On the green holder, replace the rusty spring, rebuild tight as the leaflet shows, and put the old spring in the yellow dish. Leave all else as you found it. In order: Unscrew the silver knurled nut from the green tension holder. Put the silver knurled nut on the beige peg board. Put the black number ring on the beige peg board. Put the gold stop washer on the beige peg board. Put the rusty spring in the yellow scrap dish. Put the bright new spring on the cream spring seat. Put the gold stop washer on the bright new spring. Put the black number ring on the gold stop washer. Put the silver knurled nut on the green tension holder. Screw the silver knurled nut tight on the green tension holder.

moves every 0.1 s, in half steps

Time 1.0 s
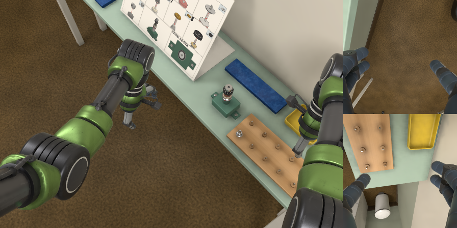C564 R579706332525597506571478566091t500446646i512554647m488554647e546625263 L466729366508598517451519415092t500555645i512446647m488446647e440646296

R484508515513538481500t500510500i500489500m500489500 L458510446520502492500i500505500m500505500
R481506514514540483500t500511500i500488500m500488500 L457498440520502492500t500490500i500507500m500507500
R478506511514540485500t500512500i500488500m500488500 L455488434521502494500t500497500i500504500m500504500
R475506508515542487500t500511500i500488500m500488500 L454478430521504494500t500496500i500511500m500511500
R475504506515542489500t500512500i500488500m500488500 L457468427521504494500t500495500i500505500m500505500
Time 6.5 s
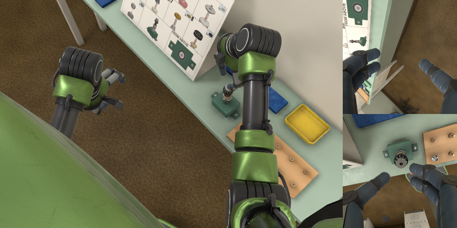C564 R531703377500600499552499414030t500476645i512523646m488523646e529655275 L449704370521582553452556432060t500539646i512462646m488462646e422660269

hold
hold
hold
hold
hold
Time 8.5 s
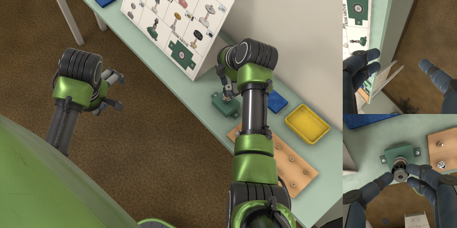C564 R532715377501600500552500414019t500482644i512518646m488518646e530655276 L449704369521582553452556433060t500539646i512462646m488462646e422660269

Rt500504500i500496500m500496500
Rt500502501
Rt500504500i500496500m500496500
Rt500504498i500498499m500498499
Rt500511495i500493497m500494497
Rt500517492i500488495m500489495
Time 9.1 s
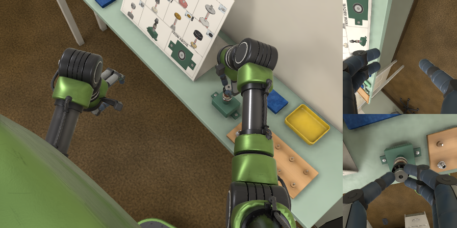C564 R531715377501600500552500414012t500485644i512514646m488513645e530655276 L449704369521582553452556433060t500539646i512462646m488462646e422660269

Rt500518492i500487495m500488495
Ri500486494m500488495 L501498498
Rt500518492m500487495
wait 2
R501496496501492502500t500519491i500485494m500487495
R501496496501480502500t500520491
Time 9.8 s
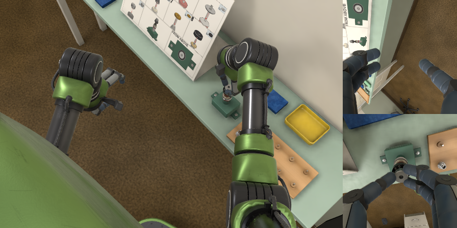C564 R532715377500600500554500416010t500486644i512513645m488512645e530655276 L449704369521582553452556433060t500539646i512462646m488462646e422660269

R501496496501464502500
R499496496500448500500
R499496496500428500500
R499496496500412500500
R498496494500400500500
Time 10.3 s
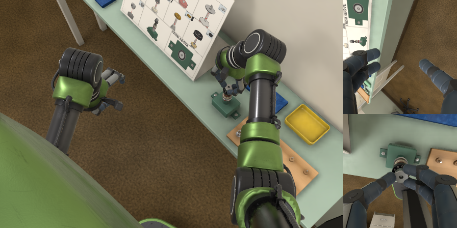C564 R531715377501600500586500449010t500486644i512513645m488512645e532652281 L449704369521582553452556433060t500539646i512462646m488462646e422660269

R498496494500394500500
R498496494498390501500
R501496496499390502500
R501496496499390502500
R500496494499396502500t500514494i500489496m500490496
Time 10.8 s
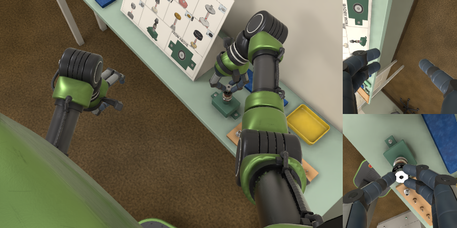C564 R531715377500600501596500527009t500486644i512513645m488512645e535643296 L449704369521582553452556433060t500539646i512462646m488462646e422660269

R499496496498426501500t500505498i500496499m500496499
R499496496498466501500t500499500i500501500m500501500
R499498496500528500500t500498500i500502500m500502500
R499498498500578500500t500497500i500503500m500503500
R501498498500616500500t500496500i500503500m500504500
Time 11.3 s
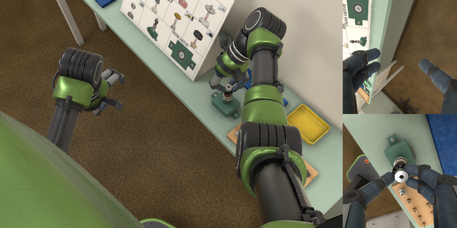C564 R531715377501600500597499523016t500483644i512517646m488516646e535640298 L449704369521582553452556433060t500539646i512462646m488462646e422660269

R500498500500632500500t500495500i500505500m500506500
R499498498502638501500t500495501
R500498500502640501500m500503501
R500498500502640501500m500502501
R500498500502638499500t500503500i500497500m500497500
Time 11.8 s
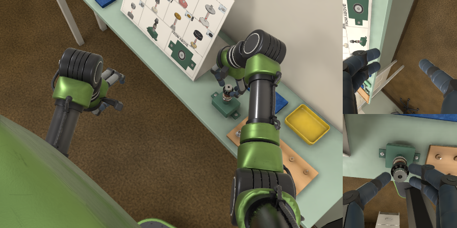C564 R532715377500600498571499429026t500478645i512521646m488522647e532652281 L449704369521582553452556433060t500539646i512462646m488462646e422660269

R500498500504632499500t500504500i500496500m500495500
R500496500504620499500t500504500m500495500
R500496500504582499500t500504500i500496500m500495500
R500496500504534499500t500499500i500496500m500495500
R499498498502472499500t500499500i500496500
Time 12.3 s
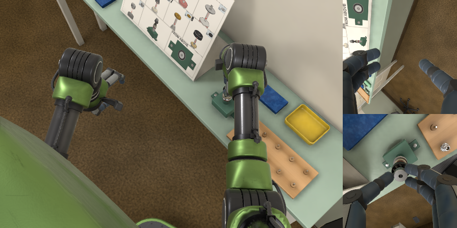C564 R532715377500600500516500401016t500481645i512515646m488514647e528656273 L449704369521582553452556433060t500539646i512462646m488462646e422660269

R499500496499420498500t500503500i500499500m500499500
R499500496500386500500t500511497i500494498m500494498
R499498498502370499500t500519492i500488495m500488495
R499498498501364502500t500522489i500485493m500485493
R499496496501360502500t500519491i500487494m500487494
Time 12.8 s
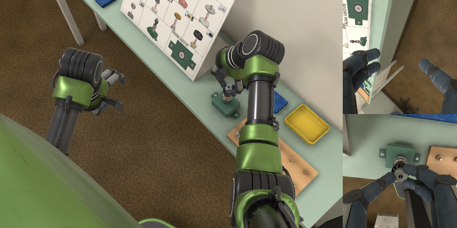C564 R531715377501600500584499446009t500486644i512513645m488511645e532652280 L449704369521582553452556433060t500539646i512462646m488462646e422660269

R501496496501360502500i500486495
R499496496501362502500t500519491i500485494m500487494
R499496498499368502500
R499496498498380501500t500515494i500488496m500490496
R499496498498416501500t500505498i500496499m500496499
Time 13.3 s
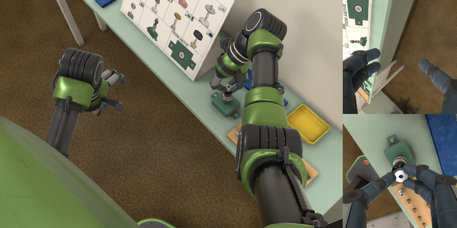C564 R531715377500600501592499539009t500486644i512514646m488511645e535641298 L449704369521582553452556433060t500539646i512462646m488462646e422660269

R499496498498462501500t500499500i500501500m500501500
R499496498498524501500t500498500i500502500m500502500
R498498499498578501500t500497500i500503500m500503500
R499498498500616500500t500496500i500504500m500503500
R499498498500632500500t500494500i500506500m500507500
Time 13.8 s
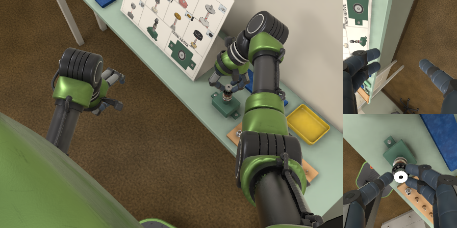C564 R531715377501600500600499504019t500481644i512518646m488516646e535643295 L449704369521582553452556433060t500539646i512462646m488462646e422660269

R499498498501638502500t500496501m500508500
R499498498501638502500m500506501
R499500498502640501500t500499501m500502501
R501500498502638499500t500503500i500497500m500497500
R502498499502634499500t500505500i500491500m500495500
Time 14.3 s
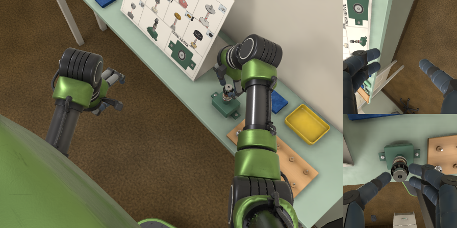C564 R532715377500600499555499417024t500479645i512520646m488520647e531654278 L449704369521582553452556433060t500539646i512462646m488462646e422660269

R502496499504620499500i500494501m500495500
R501496502504582499500t500504500m500495500
R500498500504542499500t500502500i500497500m500495500
Rt500502499i500498499m500499499
Rt500510496i500491497m500493497
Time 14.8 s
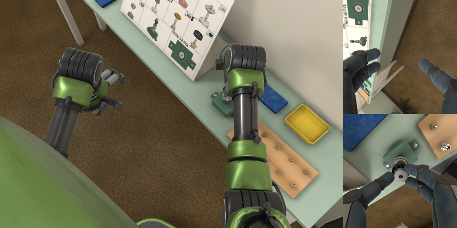C564 R532715377500600501512501401014t500483645i512514647m488515646e528656273 L449704369521582553452556433060t500539646i512462646m488462646e422660269

Rt500518492i500486494m500487494
Rt500521490i500483493m500484494
R499498496500478500500t500519492i500485494m500486495
R499498496499438498500t500517492i500486494m500488495
R499498496499400498500t500516493m500489496
R499498496500376500500i500487495m500490496
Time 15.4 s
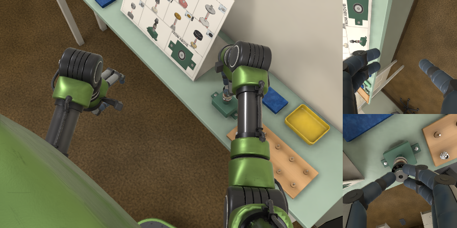C564 R532715377501600500539499408010t500485644i512512646m488512645e529655275 L449704369521582553452556433060t500539646i512462646m488462646e422660269

R499498496501364502500t500515493
R499498496501360502500t500515494i500488495
R499498496501360502500
R499498496499360502500t500514494m500491496
R501498496499364502500
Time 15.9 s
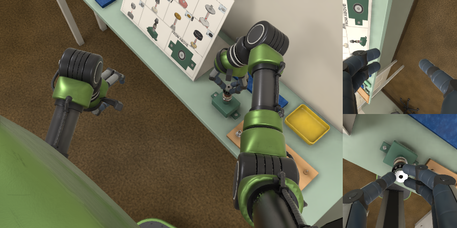C564 R531715377501600501599499484010t500486644i512512646m488513645e534647289 L449704369521582553452556433060t500539646i512462646m488462646e422660269

R501498496499370502500
R501496496499396502500t500507498i500494498m500495499
R501496496498434501500t500501500i500500501m500500501
R499498496498492501500t500499500i500501500m500501500
R499498498498552499500t500497500i500502500m500502500
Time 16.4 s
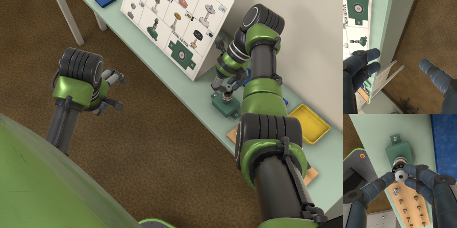C564 R531715377500600500588500547013t500484645i512514647m488514646e535638301 L449704369521582553452556433060t500539646i512462646m488462646e422660269

R499498498500598500500t500496499i500503499m500503499
R501498498500624500500t500495500i500507500m500505500
R499498496500636500500t500495500i500507500m500506500
R499498498501640502500t500497501
R498500499502640501500m500503501
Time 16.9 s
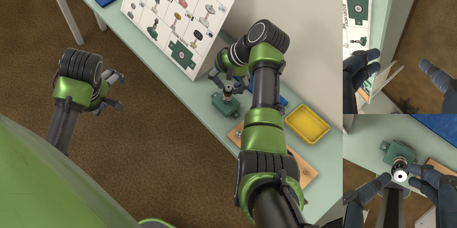C564 R531715377501600499593499464026t500478645i512521646m488521646e533649286 L449704369521582553452556433060t500539646i512462646m488462646e422660269

R500500500504640499500
R500500500504636499500t500507500i500496500m500493500
R500498500504630499500t500509500m500495500
R501498502504602499500t500504500i500496500m500495500
Rt500498500i500496500m500495500
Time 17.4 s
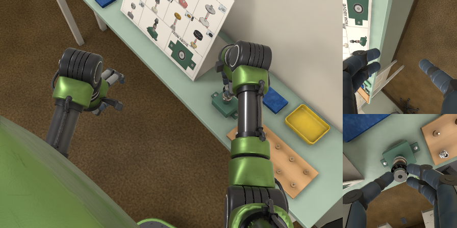C564 R532715377500600499523499403018t500483646i512518646m488517647e528656274 L449704369521582553452556433060t500539646i512462646m488462646e422660269

R500498500502502499500t500498500i500496500
R499498496500444500500i500496500
R499498496500400500500t500503499i500499499m500498499
R499498498500376500500t500508497i500496498m500495498
R498498499501366502500t500515494i500492496m500491496
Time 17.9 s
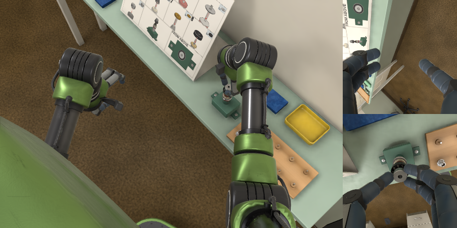C564 R532715377501600499557499418014t500483645i512515646m488512646e530654277 L449704369521582553452556433060t500539646i512462646m488462646e422660269

R498498499501362502500t500517493i500488495m500489495
R499496496501360502500t500515494i500489496
R501494496501360502500
R501494496499364502500t500513495
R501494498499372502500i500489496m500490496
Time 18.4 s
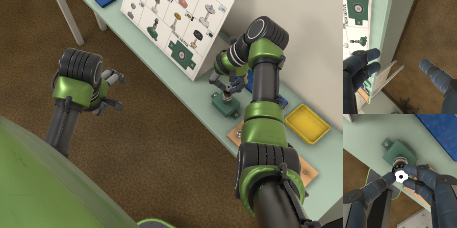C564 R531715377501600501600499505010t500485644i512514645m488511645e534645293 L449704369521582553452556433060t500539646i512462646m488462646e422660269

R499494498499398502500t500507497i500494498m500495498
R499494498498436501500t500501500i500501500m500500501
R499494498498494501500t500499500i500502500m500501500
R499496498499552498500t500498500i500503500m500502500
R500496500499600498500t500497499i500503499m500503499
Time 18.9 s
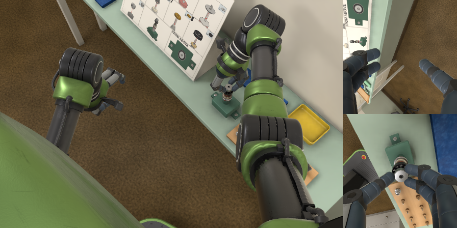C564 R531715377500600500592500539015t500483644i512516646m488514646e535639300 L449704369521582553452556433060t500539646i512462646m488462646e422660269

R500498500500626500500t500497500i500503500m500503500
R499498498501636502500t500497500m500503499
R499500498501638502500t500499500
R499500498502640499500m500502500
R499500498502640499500t500499501i500502501m500504501
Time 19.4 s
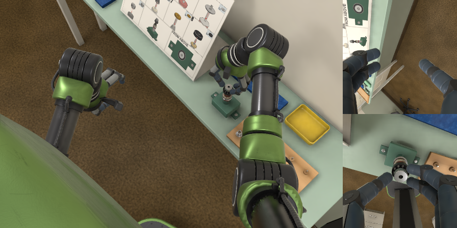C564 R532715377500600499584499445021t500480644i512519645m488517645e532651283 L449704369521582553452556433060t500539646i512462646m488462646e422660269

R499498498502636499500t500502501i500498501m500498501
R501498498504630499500t500502501i500497501
R500498500504602499500t500503501i500496501
R500498500504562499500t500504500i500495500m500496500
Rt500501500i500499500m500501501
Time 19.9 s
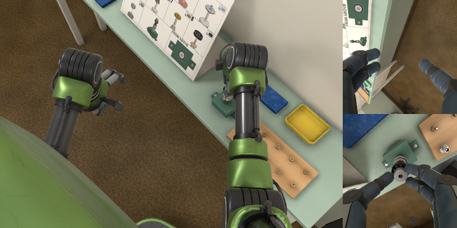C564 R532715377499600500515500401016t500483646i512516647m488515646e528656274 L449704369521582553452556433060t500539646i512462646m488462646e422660269

Rt500505498i500495498m500497499
Rt500510496i500492497m500493497
Rt500507498i500494498m500494498
R499498498499492498500t500508497i500492497m500493498
R499498496499458498500t500510496i500491497m500492498
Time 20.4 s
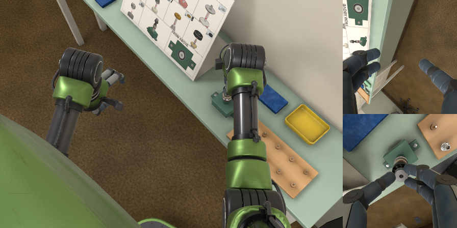C564 R532715377500600500515500401012t500485645i512514646m488513646e528656273 L449704369521582553452556433060t500539646i512462646m488462646e422660269

R499498496500418500500
R499498496500386500500i500491497
R499498496501370502500t500511496i500491497
R501498496501362502500t500513495i500489496m500492497
R501498496501360502500t500514494i500488495m500491496
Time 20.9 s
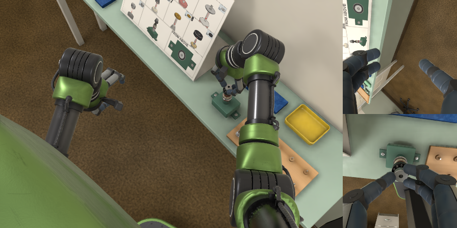C564 R531715377501600500584499446010t500485645i512514646m488512646e532652281 L449704369521582553452556433060t500539646i512462646m488462646e422660269

R501498498499360502500t500515493
R499498498499360502500m500491496
R501496498499366502500
R501496496499380502500t500511496i500491497m500493498
R501496498498416501500t500504499i500497499m500497499
